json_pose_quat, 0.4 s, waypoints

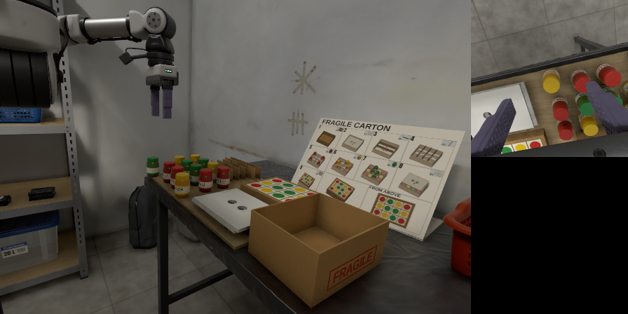R 521 116 264, 0 0 -100, -2 100 0, 81. Base. Camera 300 -546 302, 58 79 -22, 81 -58 6
{"arm": {"position": [0.521, 0.116, 0.264], "rotation": [0.001, 0.010, -1.000, -0.001], "gripper": 0.081}, "base": [0.000, 0.000, 0.000]}

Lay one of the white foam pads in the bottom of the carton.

{"arm": {"position": [0.589, 0.019, 0.207], "rotation": [-0.001, 0.016, -1.000, 0.000], "gripper": 0.071}}
